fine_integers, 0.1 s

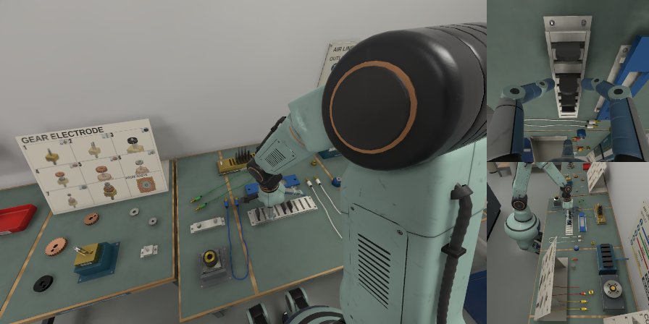R 346 -35 48, -1 -24 -97, 83 -54 13, 102, tips 0 -32 146, 28 16 147, -98 57 127. Base. Camera 52 185 650, 66 -22 -72, -32 -95 0
34602,-3492,4848,25802,13799,-1813,10171,0,-3157,14639,2763,1609,14661,-9787,5654,12656,0,0,0

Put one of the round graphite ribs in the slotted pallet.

34581,-3505,4210,25809,13794,-1778,10170,0,-3108,14573,2756,1609,14666,-9790,5655,12652,-23,-11,-4
